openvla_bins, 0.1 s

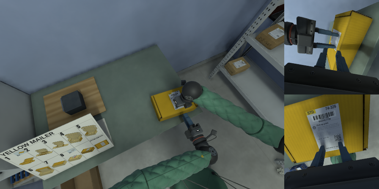R 233 63 788, 3 39 92, 95 -30 10, 39. L 243 126 734, -29 -75 59, 11 59 80, 25. Base. Camera 1655, -3 -39 -92

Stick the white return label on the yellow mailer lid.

131 125 122 129 128 128 104 128 128 128 128 128 128 59 128 128 128
